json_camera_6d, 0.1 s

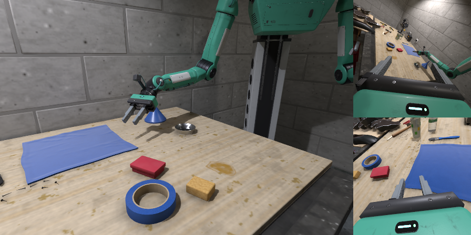R -174 10 713, -38 72 -57, -89 -13 44, 40. L 577 -172 562, -99 10 -5, -11 -67 74, 110. Camera 323, -1 -95 -31
{"right": {"position": [-0.174, 0.010, 0.713], "rotation": [-0.245, -0.677, -0.694, -0.890, -0.127, 0.438], "gripper": 0.040}, "left": {"position": [0.577, -0.172, 0.562], "rotation": [-0.039, -0.738, -0.673, -0.107, -0.667, 0.738], "gripper": 0.110}}

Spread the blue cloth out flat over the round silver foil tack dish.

{"right": {"position": [-0.188, 0.050, 0.704], "rotation": [-0.277, -0.653, -0.705, -0.872, -0.138, 0.470], "gripper": 0.040}, "left": {"position": [0.577, -0.172, 0.562], "rotation": [-0.040, -0.739, -0.673, -0.108, -0.666, 0.738], "gripper": 0.110}}
